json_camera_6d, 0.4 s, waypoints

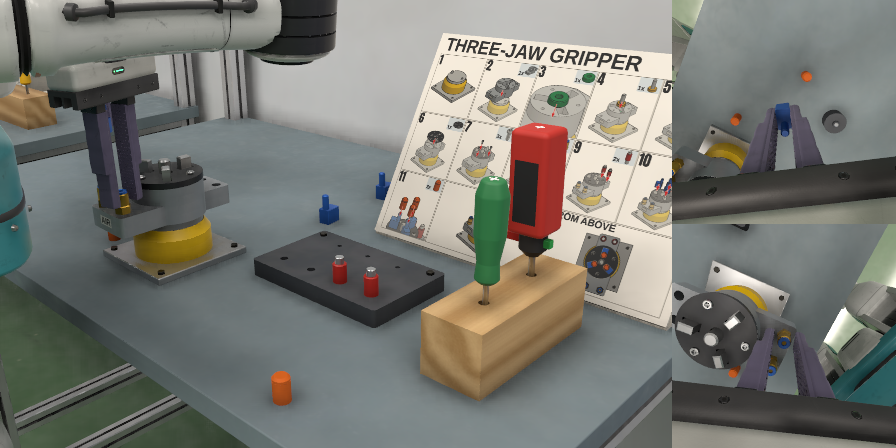R -264 -38 929, 4 93 36, -50 33 -80, 26. L -356 -155 1143, 4 92 38, 10 -38 92, 17. Base. Camera 414, -3 -93 -37
{"right": {"position": [-0.264, -0.038, 0.929], "rotation": [0.864, 0.153, -0.480, -0.503, 0.328, -0.800], "gripper": 0.026}, "left": {"position": [-0.356, -0.155, 1.143], "rotation": [-0.994, -0.002, 0.111, 0.103, -0.384, 0.918], "gripper": 0.017}, "base": [0.000, 0.000, 0.000]}

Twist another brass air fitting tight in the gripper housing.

{"right": {"position": [-0.264, -0.038, 0.928], "rotation": [0.992, 0.015, -0.126, -0.123, 0.362, -0.924], "gripper": 0.026}, "left": {"position": [-0.356, -0.156, 1.143], "rotation": [-0.994, -0.003, 0.111, 0.103, -0.384, 0.918], "gripper": 0.000}, "base": [0.000, 0.000, 0.000]}
